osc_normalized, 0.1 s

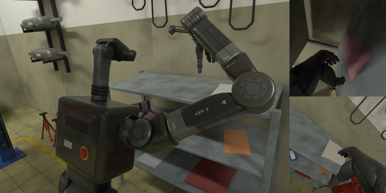R 471 -261 1108, 17 0 -98, 98 0 17, 96, tips 15 -12 123, 21 106 124, 4 106 125, -13 107 122, -28 104 102. L 687 308 657, 6 60 -80, -93 -25 -26, 56, tips 16 -11 124, 21 -83 126, 4 -82 125, -12 -83 122, -27 -85 110. Camera -315 -587 1289, 71 61 -34, 62 -78 -9

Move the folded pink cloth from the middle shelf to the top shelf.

[0.000, 0.000, 0.000, 0.000, 0.000, 0.000, -1.00, 0.000, 0.000, 0.000, 0.000, 0.000, 0.000, 0.000, 0.000, 0.000, 0.000, 0.000, 0.000, 0.000, 0.000, 0.000, 0.005, 0.024, -0.006, 0.005, 0.003, 0.026, -0.16, 0.000, 0.000, 0.000, 0.000, 0.000, 0.000, 0.000, 0.000, 0.000, 0.000, 0.000, 0.000, 0.000, 0.000, 0.000]
